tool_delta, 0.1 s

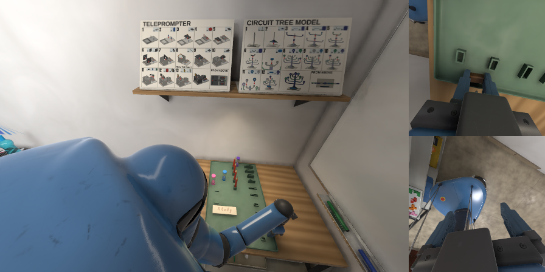R 278 762 -176, 0 100 0, 50 0 -87, 94. L 336 810 297, 0 100 0, 5 0 100, 28. Base. Head 60 35. Camera 1610, 0 57 82, 100 0 0

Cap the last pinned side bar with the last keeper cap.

R500500500 L504504479499499500473 B500500500
